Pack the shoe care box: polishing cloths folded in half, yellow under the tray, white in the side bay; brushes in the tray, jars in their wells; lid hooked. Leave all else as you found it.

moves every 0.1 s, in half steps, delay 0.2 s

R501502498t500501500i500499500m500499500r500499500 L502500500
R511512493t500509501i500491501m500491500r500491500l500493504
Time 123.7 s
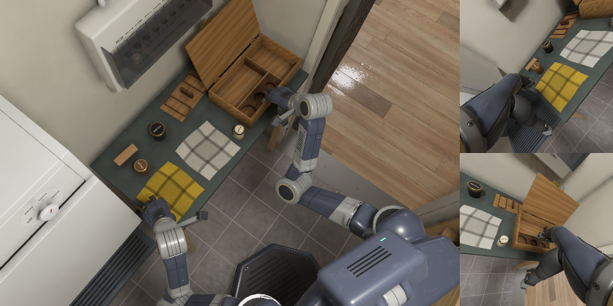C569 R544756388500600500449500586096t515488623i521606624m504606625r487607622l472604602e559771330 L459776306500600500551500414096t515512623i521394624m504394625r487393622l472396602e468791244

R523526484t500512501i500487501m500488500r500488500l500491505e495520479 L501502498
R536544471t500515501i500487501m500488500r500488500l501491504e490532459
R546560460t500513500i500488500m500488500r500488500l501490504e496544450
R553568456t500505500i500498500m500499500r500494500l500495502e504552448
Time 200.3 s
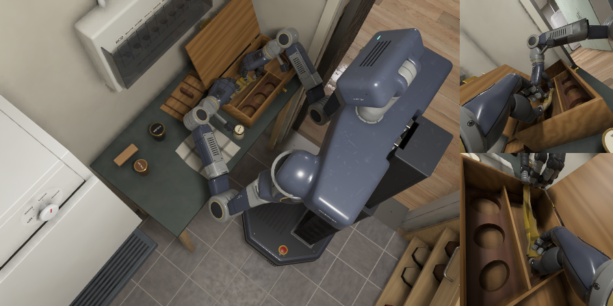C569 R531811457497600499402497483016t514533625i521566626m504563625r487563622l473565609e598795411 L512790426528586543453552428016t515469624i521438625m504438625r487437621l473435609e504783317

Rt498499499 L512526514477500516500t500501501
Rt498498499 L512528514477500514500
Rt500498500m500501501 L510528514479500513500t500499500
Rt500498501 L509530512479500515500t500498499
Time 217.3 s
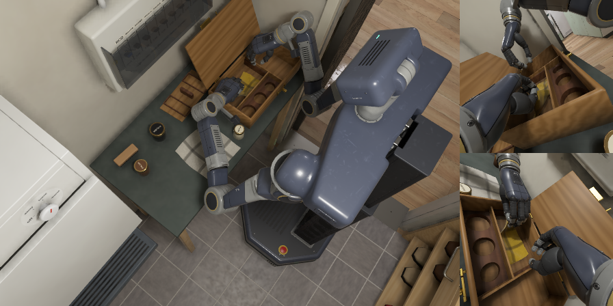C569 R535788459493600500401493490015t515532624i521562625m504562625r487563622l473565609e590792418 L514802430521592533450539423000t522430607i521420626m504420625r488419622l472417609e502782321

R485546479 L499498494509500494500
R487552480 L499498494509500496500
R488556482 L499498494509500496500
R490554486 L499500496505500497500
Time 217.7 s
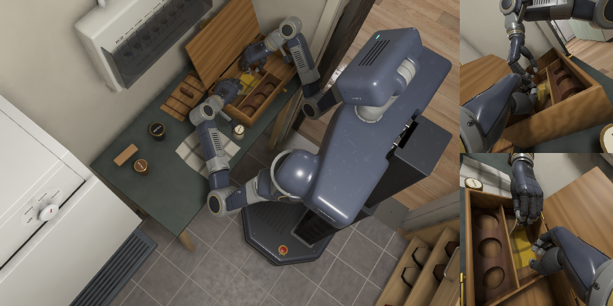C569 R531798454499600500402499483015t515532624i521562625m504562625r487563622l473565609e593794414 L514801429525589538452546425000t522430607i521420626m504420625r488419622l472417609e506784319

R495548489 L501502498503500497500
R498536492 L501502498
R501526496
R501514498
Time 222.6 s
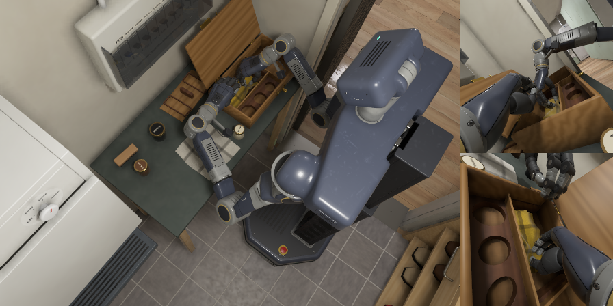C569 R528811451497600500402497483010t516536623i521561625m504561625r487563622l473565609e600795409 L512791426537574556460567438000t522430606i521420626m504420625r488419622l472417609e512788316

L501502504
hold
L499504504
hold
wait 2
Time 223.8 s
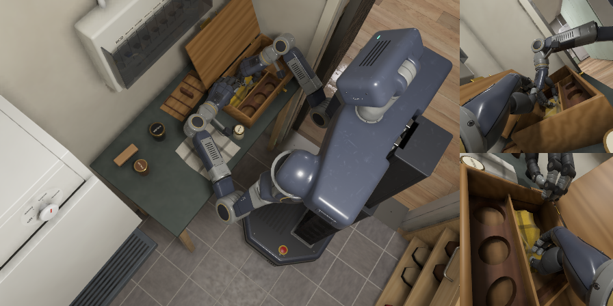C569 R528811451498600500402498483011t516535623i521561625m504561625r487563622l473565609e599795409 L512791427537574556460567438000t522430606i521420626m504420625r488419622l472417609e511787316

hold
hold
R502504501
R501504506
R502504510
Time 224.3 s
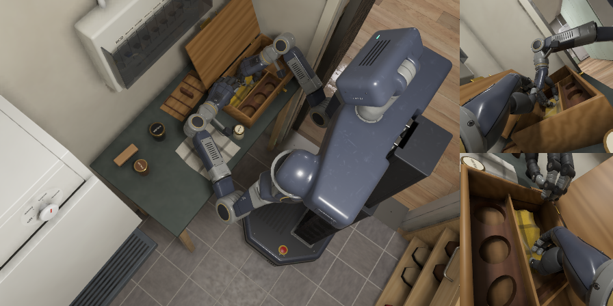C569 R528811451498600500402498483013t515533624i521562625m504562625r487563622l473565609e599795409 L512791427537574556460567438000t522430606i521420626m504420625r488419622l472417609e511787316

R503504514
R501504514
R501504514
R503504512
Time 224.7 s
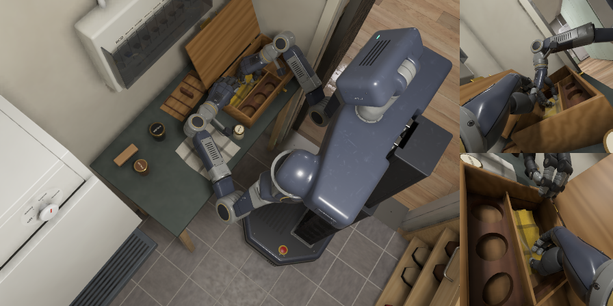C569 R528811453499600500402498483013t516533624i521562625m504562625r487563622l473565609e598795410 L512791426537574556460567438000t522430606i521420626m504420625r488419622l472417609e511787316

R502504508
hold
R502504501
hold
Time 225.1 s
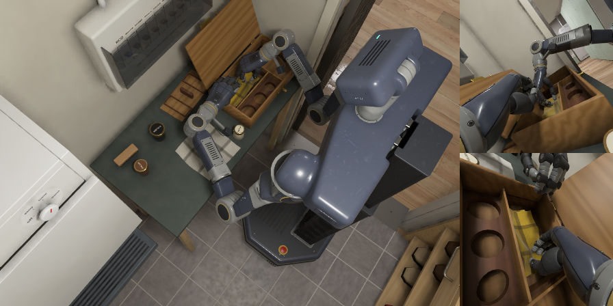C569 R528811455499600500402499483014t516533624i521562625m504562625r487563622l473565609e597795411 L512791427537574556460567437000t522430606i521420626m504420625r488419622l472417609e511787316

hold
R502494501
R504480499
R501466498500504502500
R501458496500506502500
R502458491500506500500
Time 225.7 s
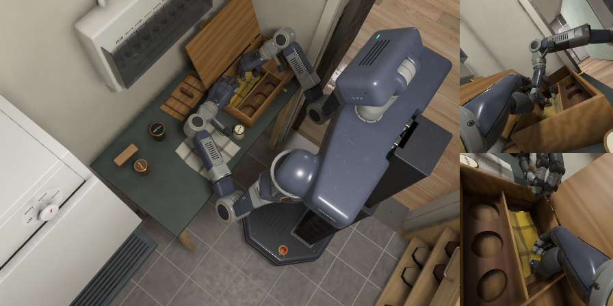C569 R529807455498600500401498484015t515532624i521562625m504562625r487563622l473565609e596794412 L512791427537574556460567437000t522430606i521420626m504420625r488419622l472417609e511787316

R503462489500506500500
R503470489500506500500
R502480491500504500500
R503492495500502500500
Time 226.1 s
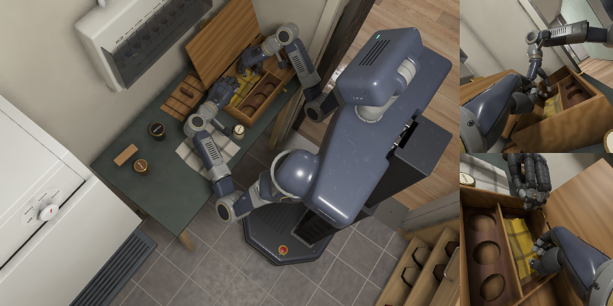C569 R529799454498600500401498488015t515532624i521562625m504562625r487563622l473565609e594794413 L512791427537574556460567437000t522430606i521420626m504420625r488419622l472417609e511787316

R501498498
hold
hold
R499496494500502500500t500495500i500505500m500505500r500505500l500505500 L498496490497494503500t497519511i500509500m500509500r500509500l500509500
R496490491500504500500t500490500i500509500m500509500r500509500l500509500 L494488483493488504500t493545518
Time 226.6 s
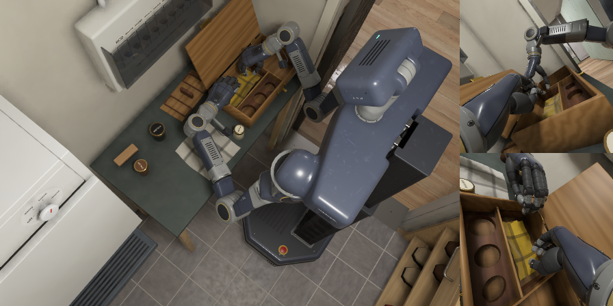C569 R529797453498600500401498490015t515532624i521562625m504562625r487563622l473565609e593793413 L512791427537574556460567437000t522430606i521420626m504420625r488419622l472417609e511787316

R494484483500508502500m500508500 L489484472489482505500t494542515
R491482480500508502500 L485482464485478506500t496529507
R491482478500510502500 L482482461483476508500
R490482476500510502500 L480482461483476508500e512502472
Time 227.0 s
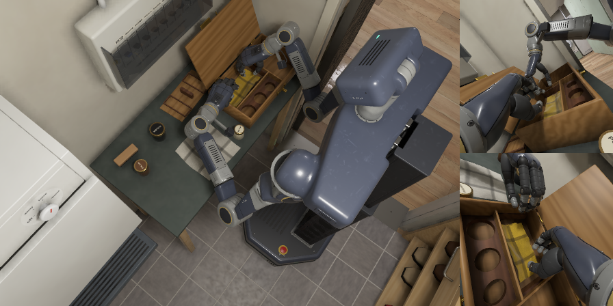C569 R528795451498600500400498493031t515524624i521570625m504570625r487570622l473572609e593793413 L510789423530578555463562431023t516466623i521428626m504428625r488427622l472426609e513788313

R488486476499510502500 L480488460483476508500e512502474
R488488476498508500500 L479494456483476506500e515504478
R488490474500508500500 L479498456482476502500
R487492472500508502500 L477498454481476498500
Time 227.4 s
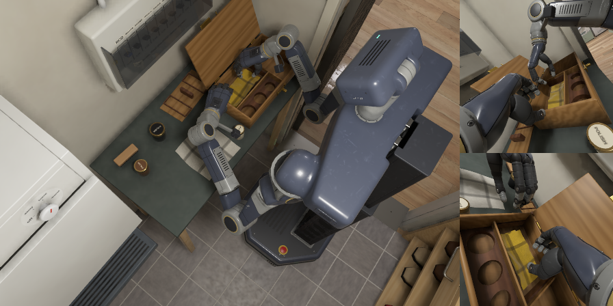C569 R525791447496600500400496500034t515522624i521571625m504571625r487571622l473573609e592793412 L505785415516586549474551418034t515477624i521428626m504429625r488428622l472426609e517789307

R487494472500508502500 L474500451483476496500
R485492473500508502500 L471502447483476496500
R485494473500508502500e493498487 L468504446481476498500
R487496472500506500500 L468506446481476498500
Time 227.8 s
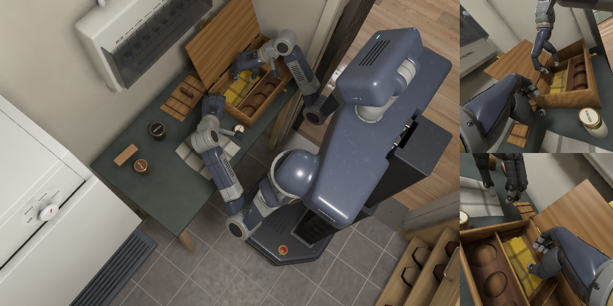C569 R521788440496600501400496507034t515522624i521571625m504571625r487571622l473573609e592794410 L498785403508592538493539408034t515478625i521428626m504429625r488428622l472426609e521790303

R488498474500506500500 L468508446483478496500
R488498476500506502500 L471508449485480497500
R491500481500504502500 L478508458487484499500
R495500487 L485508471491490498500e499496488
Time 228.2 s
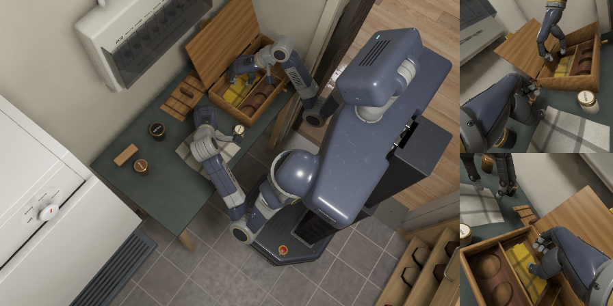C569 R518787435495600501401495512034t515522624i521571625m504571625r487571622l473573609e591794408 L491786391504596527510526404034t515478625i521428626m504429625r488428622l472426609e523790301

R499502494500502500500 L492506485496494499500
hold
R502502500
hold
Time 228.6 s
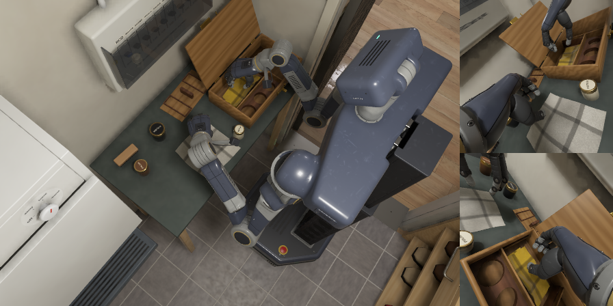C569 R517787432495600501401495514034t515522624i521571625m504571625r487571622l473573609e591794408 L487788385503597522517521404034t515478625i521428626m504429625r488428622l472426609e523790299

L502500500
hold
R498500490500502500500 L499502494
R492500473498506500500 L492502483498496499500
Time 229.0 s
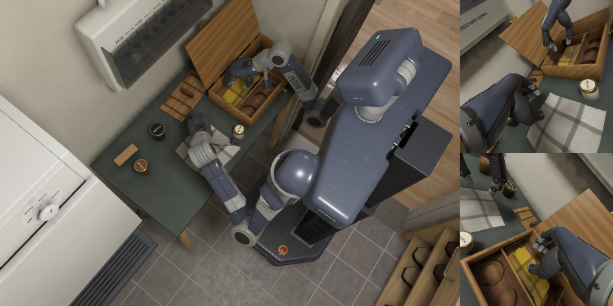C569 R517787432495600501401495514034t515522624i521571625m504571625r487571622l473573609e591794408 L487787385503598522517521404034t515478625i521428626m504429625r488428622l472426609e523790299

R483502455498510500500 L485506473495490497500
R477504440498514500500 L479508464493488496500
R473504432498516500500 L478512460492486494500
R471504431498516499500 L479514462492486494500
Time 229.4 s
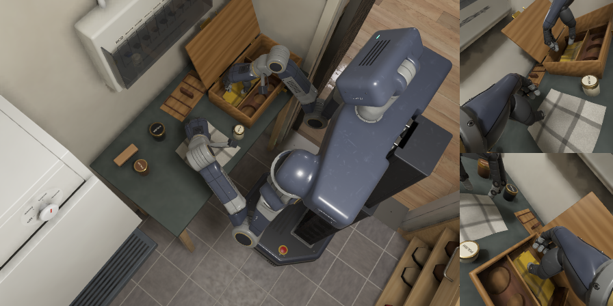C569 R514787426495600500402495520034t515522624i521571625m504571625r487571622l473573609e591794407 L485788381504598520522518404034t515478625i521428626m504429625r488428622l472426609e524790299

R474504434498516499500 L479518466493486496500
R477504438498516500500 L480520470493486496500
R477504440498516500500 L485520473493486496500
R480504441498516500500 L491520478493486496500
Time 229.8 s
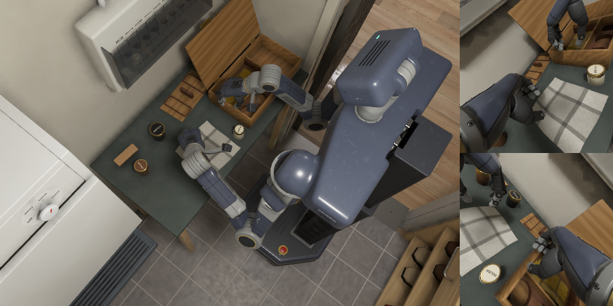C569 R507787411496600499405496532034t515522624i521571625m504571625r487571622l473573609e589793404 L480791373506599515533512406034t515478625i521428626m504429625r488428622l472426609e526790297

R480514443498516500500 L491524481493488496500
R482530441498514499500 L492528483495490495500e512502499
R483546445496512499500 L495532487495492495500
R486556458496512499500 L498536490495492495500
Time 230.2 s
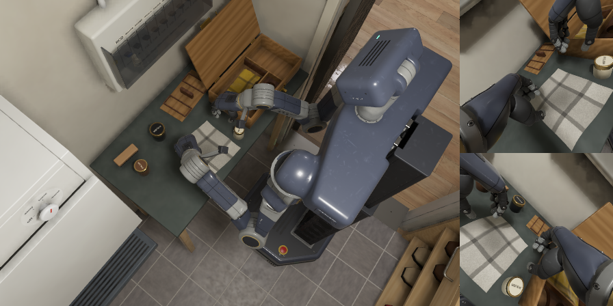C569 R502791397496600498410497544034t515522624i521571625m504571625r487571622l473573609e585792400 L477797368509599510543505410034t515478625i521428626m504429625r488428622l472426609e530791298

R492562473498510499500 L501540494497494497500
R495560487 L501544498
R499554494 L502540500
R501542498 L502532501
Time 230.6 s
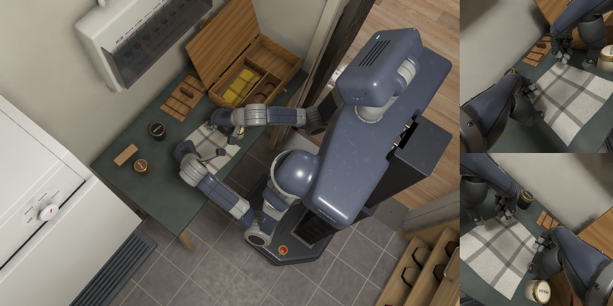C569 R499802390497600496414499550034t515522624i521571625m504571625r487571622l473573609e587792399 L477804366512599509547502412034t515478625i521428626m504429625r488428622l472426609e534793300

R502528500 L502520500
L502508500
hold
hold
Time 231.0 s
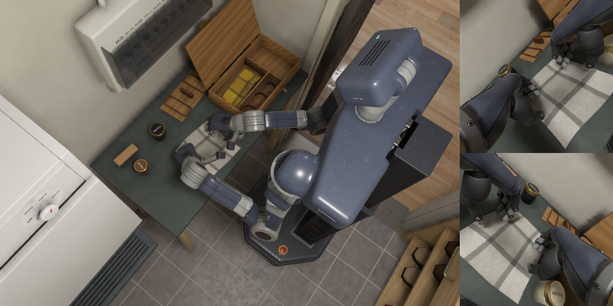C569 R499809390497600496413499550034t515522624i521571625m504571625r487571622l473573609e591794399 L477810366512599509547502412034t515478625i521428626m504429625r488428622l472426609e540795304

hold
hold
R502502501 L501500498
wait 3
R502506500 L502504501
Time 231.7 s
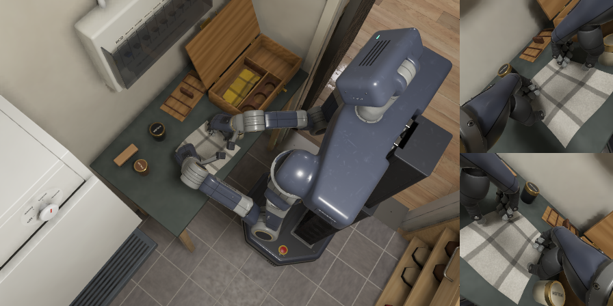C569 R499809390496600496414499550034t515522624i521571625m504571625r487571622l473573609e591794400 L477810366512599508547502412034t515478625i521428626m504429625r488428622l472426609e540795304

R502512500 L503508503
R502514500 L503512503
R500514500 L502512501
R500512498 L502512501
R501512498 L502510501
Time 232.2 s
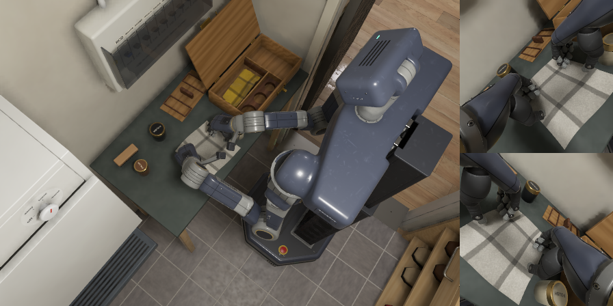C569 R499811390497600496414499550034t515522624i521571625m504571625r487571622l473573609e592794400 L477811367512599508546502411034t515478625i521428626m504429625r488428622l472426609e541795305

L502506500
hold
R502506500
hold
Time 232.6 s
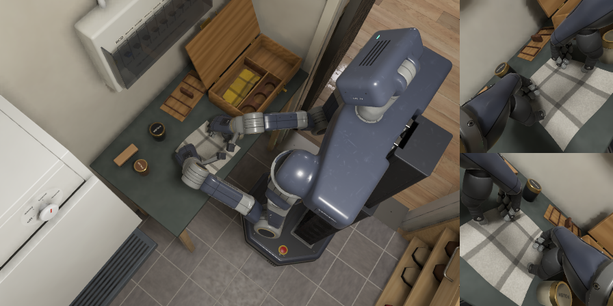C569 R499813390496600496414498550034t515522624i521571625m504571625r487571622l473573609e593794400 L477812367511599509546502411034t515478624i521428626m504429625r488428622l472426609e542795306

Rt500504500i500497500m500496500r500495500l500496500 Lt500495500i500505500m500504500r500505500l500505500
R508506498i500496500 L505504495i500506500m500505500r500506500
R511506495i500496500m500495500l500496500 L506504490t500498500i500502500m500503500l501505500
Rt500504500 Lt501485496i500507498m500505498r500505500l501505500
Rt501514497i500494499m500495499r500497500l500496500 L503504495t502474491i500513496m501509497r500504500l500505500
Rt503527491i500486496m500491497r500496500l500496500 Lt502476491
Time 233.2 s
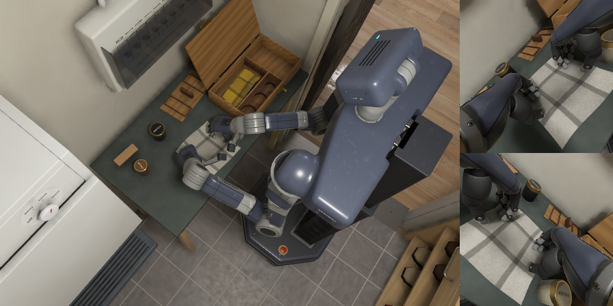C569 R500813389496600497413498550028t515526624i521567625m504570626r487567622l473569609e593794400 L478812366511599509546503411027t515473624i521433626m504430626r488434622l472432609e544796308

R506506499t503530488i500484495m501489497r500496500l500496500 Lt501491497i500506498m500504499r500503499l500502500
Rt499488504i500506502m500499501r500502500l500502500 Lt499519506i500491502m500497502r500498499l500496500
Rt498485507i500505503m500501502r500498500l500498500 Lt499515506i500496502m500499502r500503499l500501500
R505502497t499487505i500505502m500503502r500496500l499496500 L503502495t499510504i500498502m500502501r500503500
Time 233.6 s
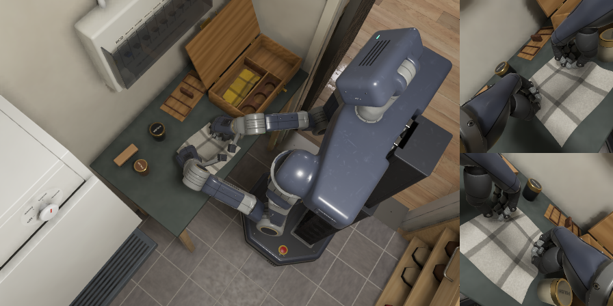C569 R500813389496600497413499550000t517548618i521557623m504561623r487563622l473565609e594794400 L478813366511599509546502411000t516453618i521443623m504438623r488436622l472436609e544796308

R509504496t500506498i500496499m500499500r500494500l499494500 L506502492m500503501e515502521
Rt502516494i499490497m500495499r500495500l500496500 L504502493t500495499i500501500m500501500r500504500l500503500e513502521
Rt502517494i499490497 Lt501487496i500505498m500504498l500503500e506502509
R503504497t501510496l500499500 Lt502481494i499508497m500506498
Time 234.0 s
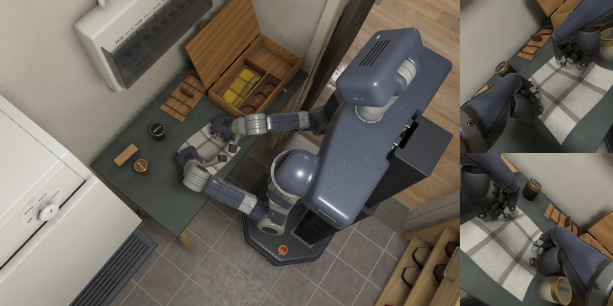C569 R501813389496600496414498550007t516539622i521559624m504564625r487559622l472561609e594794400 L478812365511599509547503412014t515467624i521439625m504437626r488439621l472437609e546796311

Rt500504499i500496499l500499500 Lt502486495r500501500
Rt499487505i501504502m500501502r500504500l500503500 Lt501493498r500501500l500501500
Lt499514505i501497502m500498502r500497500l500497500
Lm500497502
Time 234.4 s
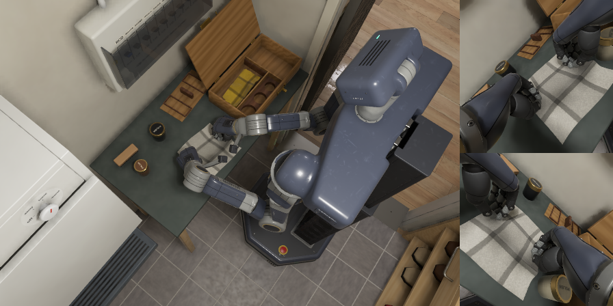C569 R501813389496600497414499550000t516546620i520556624m504559624r487557622l472559609e594795400 L478813364512599508547502412000t516453620i520443624m504441624r488442621l472440609e546796311

R502496500 L502494500
R502486500t500496500 L502484501i500499500
R500480500 L502478501t500501500
R502478500t500499500 L502478500
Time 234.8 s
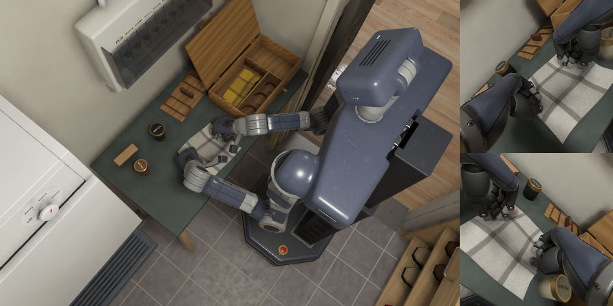C569 R501812388497600496413499550010t515535625i521560626m504560626r487561622l473563609e594794400 L478812364512599508547502412010t515465625i521440625m504440625r488439621l472437609e546796310

R502486500m500500499 L502488500
hold
hold
hold
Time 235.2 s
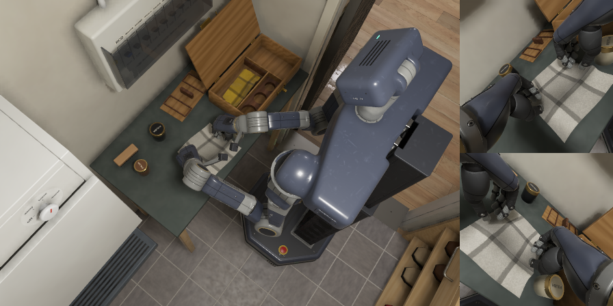C569 R502808388496600496414499550012t515533624i521560626m504561626r487561622l473563609e592794400 L478808364511599508547502412012t515466625i521440625m504439626r488439621l472437609e542795307

R503500497t500493500i500508500m500507501r500507500l500508500 L506500499t500507500i500493500m500493500r500493500l501493500
R507500494t500485500i500516500m500515501r500513500l500511500 L510500498t500516500i500484500m500485500r500486500l500487501
R510500491t500480500i500520500m500519500r500517500l499519500 L514500497t500521500i500479500m500480500r500480500l499482501
R510498491m500514500l500515500 L514500497r500487500l500486500
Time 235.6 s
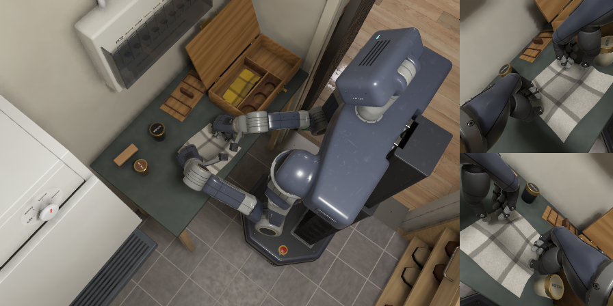C569 R502808388496600496414499550026t515526625i521568626m504568626r487568622l473570609e593794400 L479808364512599509547502412026t515473625i521433625m504432626r488432621l472430609e544796308

R508498492r500509499 L514500499r500492500l501492499
R508500492m500503500 L514500499
Rr500503500 Lr500499500
hold
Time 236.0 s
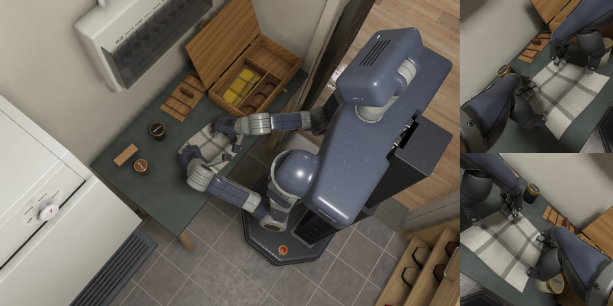C569 R503807386496600496414499550054t515512625i521582626m504582626r487581621l473584610e593794399 L482807364512599509547502412056t515488625i521418625m504418626r488418622l472416609e547796312

hold
hold
R500506502 L500504500
R499510502 L499508502
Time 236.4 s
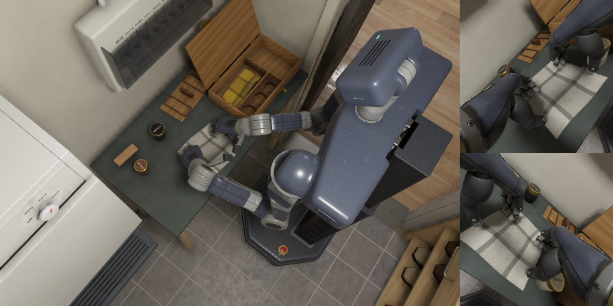C569 R504807386496600496413499550055t515511625i521582626m504583626r487583622l473584609e593794399 L482807364512599508547502412056t515489625i521418625m504418626r488417622l473415609e548796313

R499514502 L497514503
R499518502 L497516503
R499518502 L498518500
R500516502 L500516500
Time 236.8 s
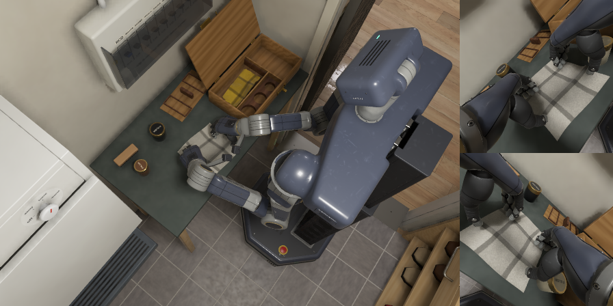C569 R503810387497600496413499550055t515511625i521582626m504583626r487583622l473584609e594794400 L481810364512599508546502411056t515489625i521418625m504418626r488417622l473415609e548796313

R500512502 L500514502
R500510500 L500510500
hold
L502502500
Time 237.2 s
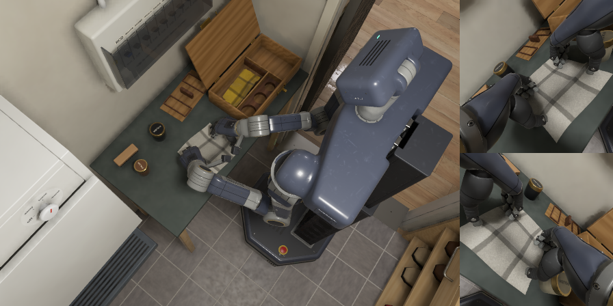C569 R503813387496600496414499550055t515511625i521582626m504582626r487583622l473584609e595795400 L481812364512599508546502411056t515489625i521418625m504418626r488417622l473415609e550796316

hold
hold
Rt500504500i500496500m500496500r500496500l500497500 Lt500496499i500504500m500505499r500504500l500505500
Rt500505500i500495500m500495500r500495500l500496500 Lt500495500i500505501m500505500r500505500l500506500
Ri500495500m500495500r500495500 Lt500495500i500505500m500505500r500505500l500506500
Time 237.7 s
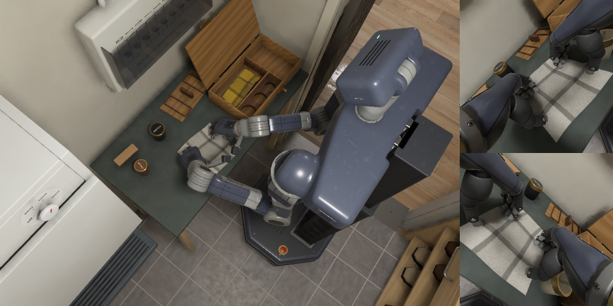C569 R503813387496600496414499550055t515511625i521582626m504582625r487583622l473584609e595795400 L481812364512599508547502412056t515489625i521418625m504418626r488417622l473416609e550796316

Rt500505500i500494500m500495500r500495500l500497500 Lt500496500i500505500m500505500r500505500l500506500
Ri500494500m500495500r500495500l500497500 Lt500496500i500506500m500505500r500505500l500506500
Rt500505500i500493500m500494500r500495500l500497500 Lt500496500i500505500m500505500r500505500l500505500
Rt500505500i500493500m500494500r500495500l500497500 Lt500496500i500506500m500505500r500505500l500505500
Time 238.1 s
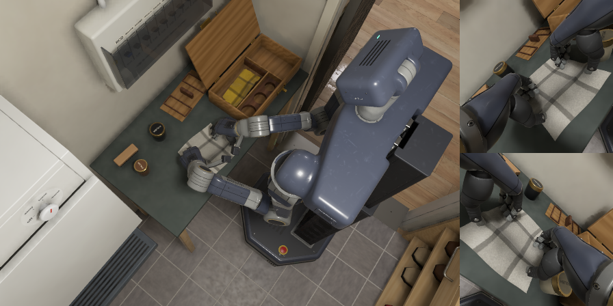C569 R503812387496600496413499550045t515516625i521573626m504578626r487575622l473579609e595795400 L481812364511599508546502411042t515482624i521426626m504425625r488425622l473425609e550796316

Rt500505500i500493500m500494500r500495500l500497500 Lt500496500i500506500m500505500r500505500l500505500
Rt500506500i500493500m500494500r500495500l500496500 Lt500495500i500506500m500505500r500505500l500505500
Rt500506499i500493499m500494499r500495500 Lt500495500i500506500m500505500r500505500l500505500
Rt500506499i500493499m500493499r500495500l499496500 Lt500495500i500506500m500506500r500505500l500505500
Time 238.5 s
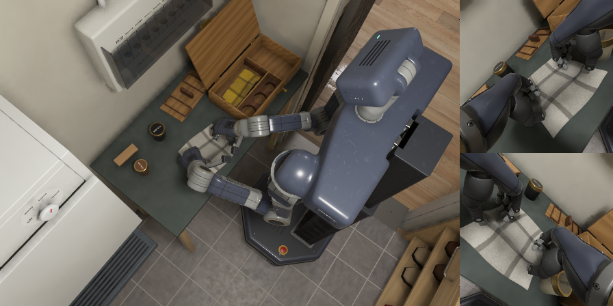C569 R503812387496600496413498550033t515520625i521564626m504574626r487568622l473575609e595795400 L481812364512599508547502412031t515478625i521433626m504431626r488432622l472432609e550796316

R504504499t500506500i500494500m500494500r500494500l499496500 Lt500495500i500506500m500506500r500505500l500505500
Ri500496500m500495500r500494500l500496500 Lt500495500i500506500m500506500r500505500l500505500
Rt500504500i500495500m500494500r500494500l500495500 Lt500495500i500506500m500506500r500505500l500505500
Rt500505500i500495500m500493499r500494500l500495500 Lt500495500i500506500m500507499r500505500l500505500
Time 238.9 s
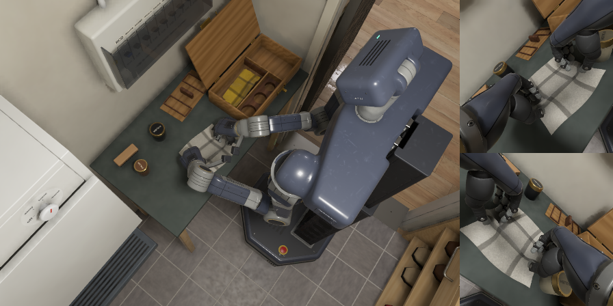C569 R503812387496600496413498550021t515527624i521557626m504569626r487562622l472570609e595795400 L481812364511599509546502411020t515472625i521440626m504435626r488437622l472437609e550796316

Rt500505500i500495500m500493499r500494500l500494500 Lt499495500i500506500m500508499r500505500l500505500
Rt500505500i500494499m500499499r500494500l500494500 Lt499494500i500507499m499507499r500505500l500505500
Rt500506500i500494499r500494500l500494500 Lt500494500i500507499m499507499r500505500l500505500
Rt500506500r500494499l500494500 Lt500494500m500508499r500505500l501505500
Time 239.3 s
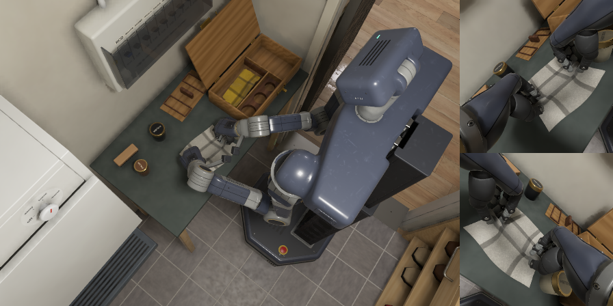C569 R503812387496600496413498550009t515532625i521550625m504563625r487554622l472563610e595795400 L481812365511599509546503411006t515465625i521448626m504441627r488444622l472445609e550796316

Rt500507499r500495499l500494500 Lt500493499m500507499r500505500l501505500
Rt500508499l500494500 Lt500491499m500507499r500505500
Rt500505499r500502500l500495500 Lt500496499m500507499r500504500
Rt501513496i499496498m500497499r500502500 Lt501489497i499506498m501503498
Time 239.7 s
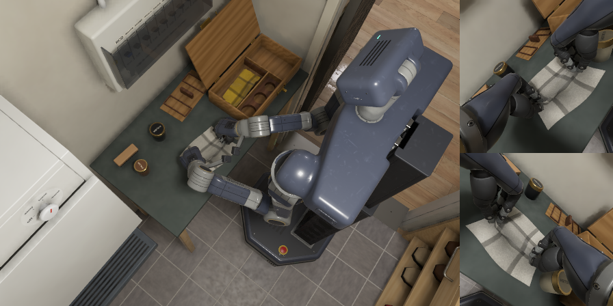C569 R503812387497600496413499550005t515535625i521546624m504565625r487548621l472556610e595795400 L481812364511599509546502412000t515464626i522450625m504447626r488450622l472450609e550796316

Rt502520493i499492497m500495499l500498499 Lt502481494i498510496m501505497
Rt502522491i499491496m500494498 Lt502474490i498513494m501506496
Lt503474490i498514494
Ri496492496r500499500
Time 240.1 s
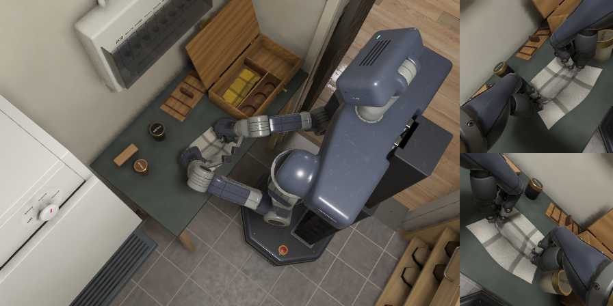C569 R503813387497600496413499550000t514541624i522545624m504561624r487549621l472551609e595795400 L481812364511599509546502411000t515462626i521449626m504448626r488453622l473451609e550796316

Rt504512495i496495497
Ri497494497
Ri499492497
Rt506510496
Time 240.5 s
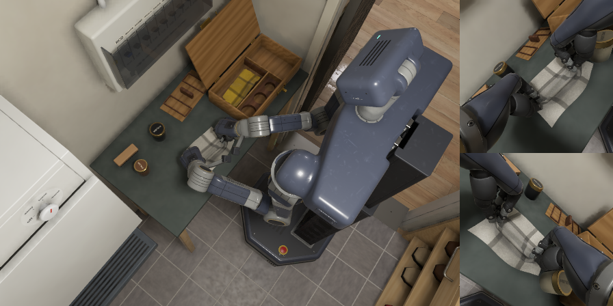C569 R503813387496600496413499550000t511549621i521544623m504560624r487549621l472551609e595795400 L481812364512599509547502411000t514462625i519448626m504449626r488453622l473451609e550796316

Rt506505498i500496498m500501500r500504501l499503502 Lt503480493i501512496m500503498r499496501l498497501
Rt505486503i501515504m500513502r499514502l497515504 Lt502501499i502492501m500486501r499485502l495484503
Rt504464504i502537504m500520502r499531502l499530502 Lt501525500i502470501m500470501r498469501l497468502
Rt504461504i502544503m500522502r500530500l500530499 Lt500535499i500462500m500468500r500463499l502465498
